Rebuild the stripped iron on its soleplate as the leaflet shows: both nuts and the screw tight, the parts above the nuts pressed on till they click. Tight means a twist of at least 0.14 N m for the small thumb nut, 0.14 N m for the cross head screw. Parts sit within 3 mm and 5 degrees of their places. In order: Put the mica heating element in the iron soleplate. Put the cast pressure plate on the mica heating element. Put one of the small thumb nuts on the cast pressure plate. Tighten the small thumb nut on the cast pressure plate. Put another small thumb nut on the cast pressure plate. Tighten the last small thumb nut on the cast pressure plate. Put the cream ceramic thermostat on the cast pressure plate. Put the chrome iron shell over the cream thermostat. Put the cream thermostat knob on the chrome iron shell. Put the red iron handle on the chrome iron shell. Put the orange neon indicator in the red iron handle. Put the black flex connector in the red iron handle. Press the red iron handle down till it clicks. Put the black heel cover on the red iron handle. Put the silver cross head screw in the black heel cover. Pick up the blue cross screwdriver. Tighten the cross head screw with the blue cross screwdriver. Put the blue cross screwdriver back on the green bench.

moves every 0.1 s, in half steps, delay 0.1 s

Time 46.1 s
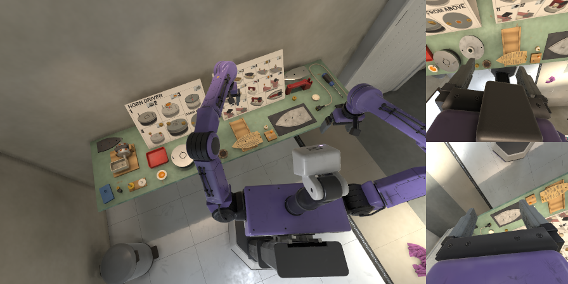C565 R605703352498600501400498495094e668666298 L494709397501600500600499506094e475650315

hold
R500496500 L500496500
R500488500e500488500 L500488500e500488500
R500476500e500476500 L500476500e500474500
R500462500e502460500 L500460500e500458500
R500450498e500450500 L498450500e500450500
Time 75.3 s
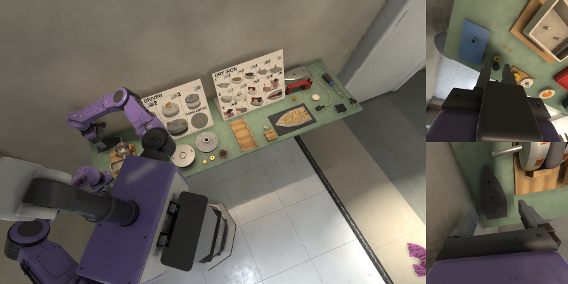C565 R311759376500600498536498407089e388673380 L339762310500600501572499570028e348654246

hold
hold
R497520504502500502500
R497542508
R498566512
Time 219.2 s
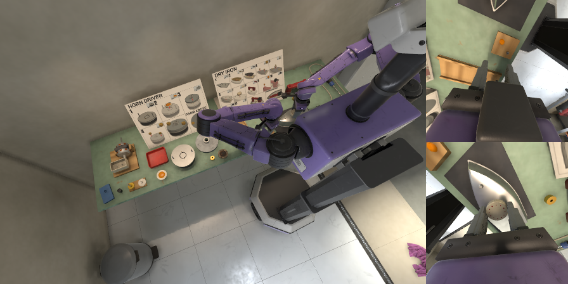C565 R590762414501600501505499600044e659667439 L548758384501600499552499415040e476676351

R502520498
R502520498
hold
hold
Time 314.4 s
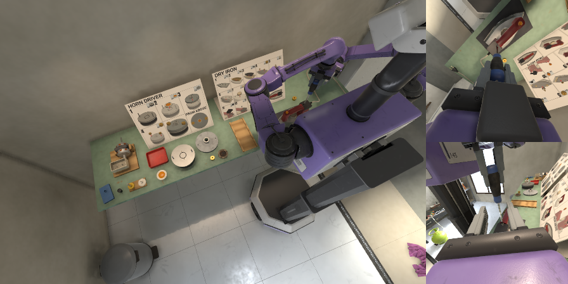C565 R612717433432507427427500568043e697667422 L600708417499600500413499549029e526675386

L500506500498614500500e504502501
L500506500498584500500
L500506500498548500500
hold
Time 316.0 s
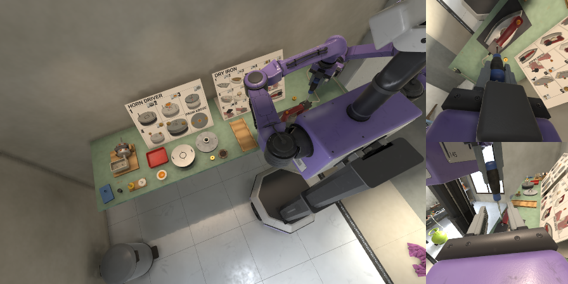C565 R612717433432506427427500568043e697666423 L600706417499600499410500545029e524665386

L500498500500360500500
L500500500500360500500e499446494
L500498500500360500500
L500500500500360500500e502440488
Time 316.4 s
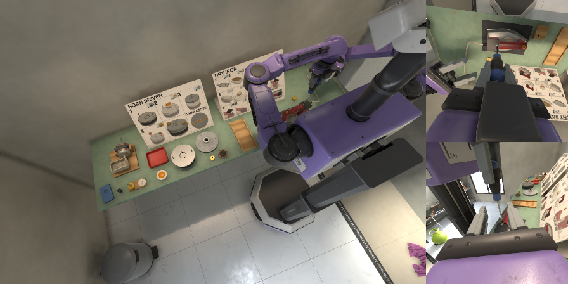C565 R612717433432507427427500568043e697667422 L601706417500600499408499461029e523655385

L500498500500360500500
L500498498500360500500e508440485
L500498498500360500500
L500500500502360500500e517442482
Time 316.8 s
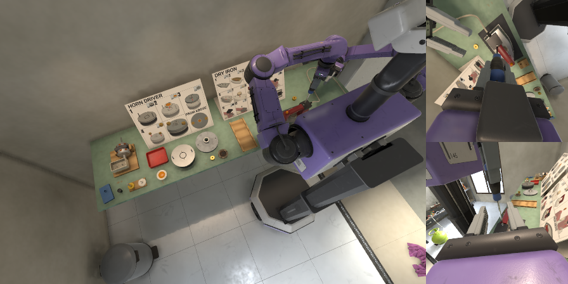C565 R612717433432506427427500568043e697667422 L601706417501600499460499408029e524643383

L500500500500360500500
L498498500500360500500e526440478
L498498500500360500500
L498498500500360500500e533444473
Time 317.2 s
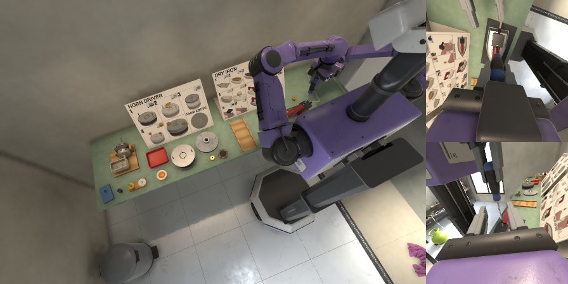C565 R612717433432506427427500568043e697667422 L601706418501600500554500416029e528633380

L498498500502360500500
L500498500500360500500e541450468
L500498500500364500500
L500498500500386498500e532468477
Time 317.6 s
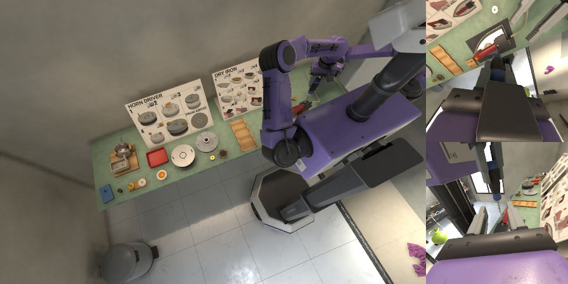C565 R612717433432506427427500568043e697667422 L601706418500600501599500486029e535622374

L498500500502416500500e514486490
L498504500500454500500
L498510500500480500500
L500514500
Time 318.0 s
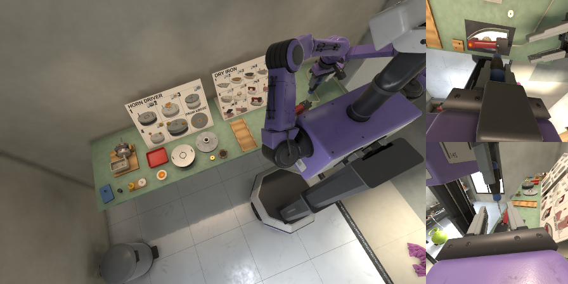C565 R612717433432506427427500568043e697667422 L601706418499600501595500533029e539619372

L500516500500504500500
L500510500500522500500
L500506500500546500500e483520516
L500506498500584500500
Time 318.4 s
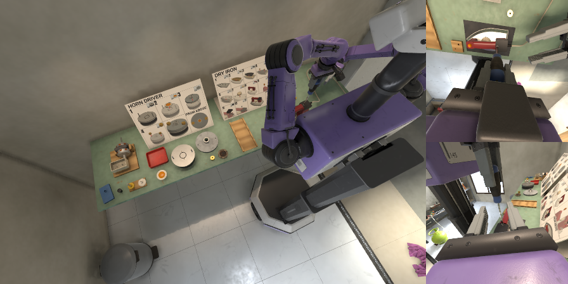C565 R612717433432507427427500568043e697667422 L601708418500600502596500528029e539619372

L498506500500616500500e459548530
L498506500498638500500
L498506500498644500500e454564533
L500506500498646502500
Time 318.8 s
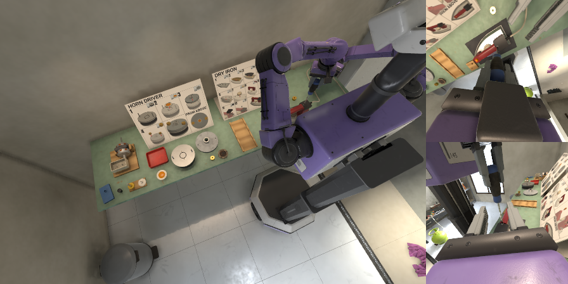C565 R612718433432507427427500568043e697667422 L601708418501600502592500460029e533626376

L500506500498646502500
L498506500498646500500
L498506500498646500500e472564522
L498506500498646500500
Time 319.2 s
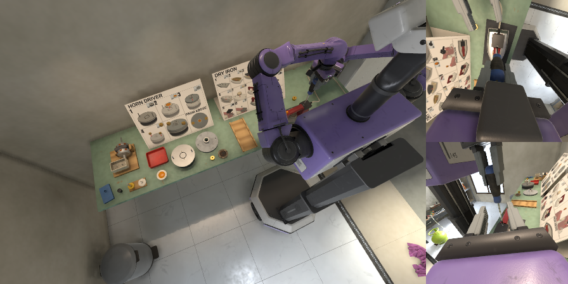C565 R612717433432507427427500568043e697667422 L602708417501600501527500404029e527635381

L498506500498646500500e481572519
L498506500498646500500
L498506498498646500500e488572514
L500506498500646500500
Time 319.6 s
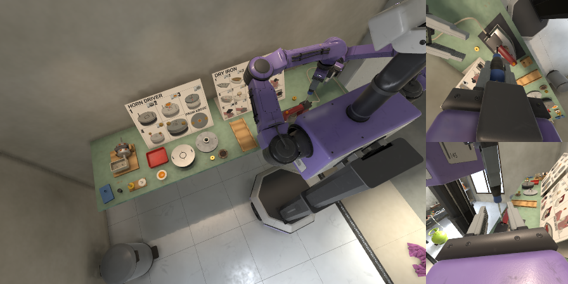C565 R612718433432507427427500568043e697667422 L601708417501600500452500412029e524646384

L500506500498646500500e495570509
L500506500498646500500e501570508
L500506500498646500500
L500506500498646500500e506568503
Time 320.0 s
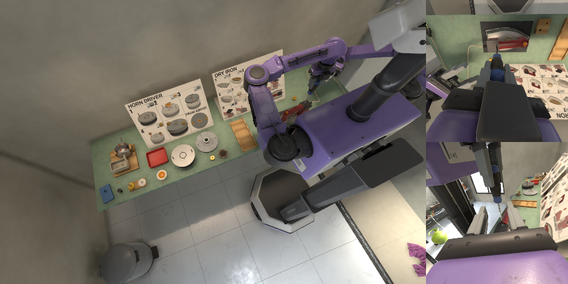C565 R612717433432507427427500568043e697667422 L600708417499600499400499493029e523657386

L498506500498646500500
L498506500498646500500e512570500
L498506500498640500500
L498506500498618500500e511558496
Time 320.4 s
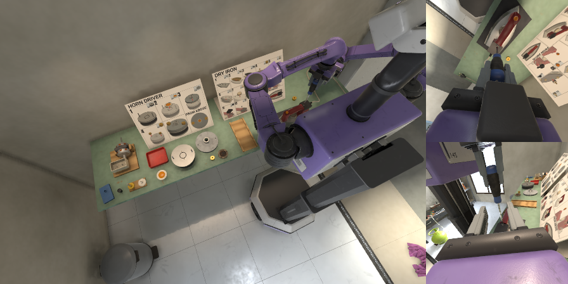C565 R612717433432507427427500568043e697667422 L600708417499600500431499573029e524668386

L498506500498588500500
L500506500498550500500
hold
hold
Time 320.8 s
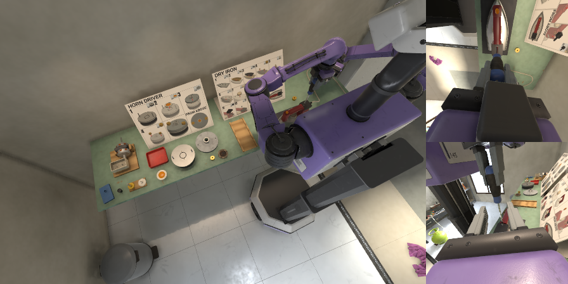C565 R612717433432507427427500568043e697667422 L600708418499600501474499597029e526675386

hold
L498496498498496500500
L498486498498486500500
L498484498500464500500
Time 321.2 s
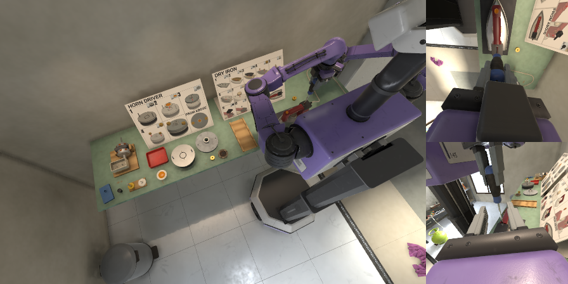C565 R612718433432506427427500568043e697667422 L600708418499600501473499596029e526675386

L498488500500438500500e495468503
L500496500500406500500e490466500
L500500500500382500500
Re497496504 L500500500500366500500e488442500
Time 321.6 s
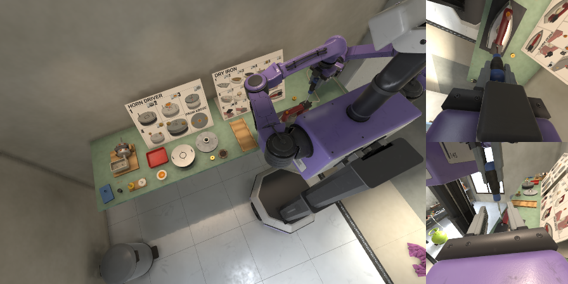C565 R612717433432507427427500568043e697667422 L600706417499600500444500583029e525670386

L500500500502362500500
L500498500500360500500e494444497
Re502504498 L500498498500360500500
L500498500500360500500
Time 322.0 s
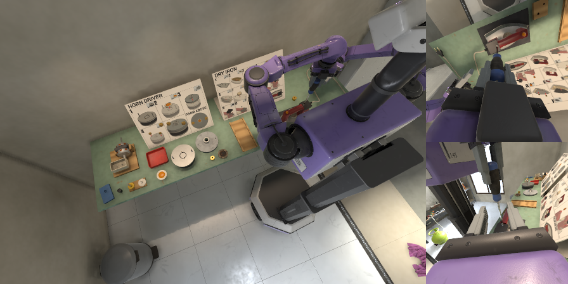C565 R612717433432506427427500568043e697666423 L600707417499600499400499503029e523659386

L500500500502360500500e500438490
L500498500500360500500
L500498498500360500500e506438487
L498498500500360500500
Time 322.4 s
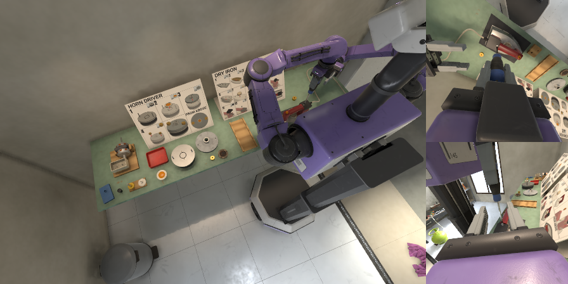C565 R612717433432506427427500568043e697666423 L601707417500600499425500433029e524649384

L500498500500360500500e517442484
L498500500500360500500
L500500500500360498500e521442479
L498498500500360500500
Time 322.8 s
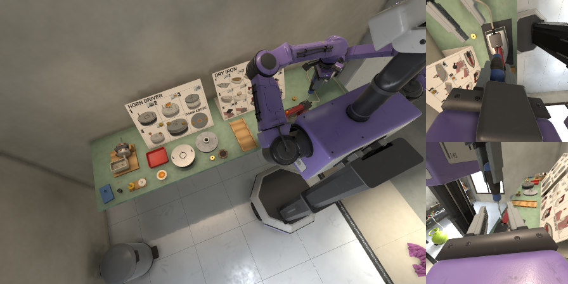C565 R612718433432506427427500568043e697666423 L602707417501600500503500400029e526637381

L500498500500360500500e532442475
L500498500500360500500
L500498500500360500500e539448472
L498498500500360500500
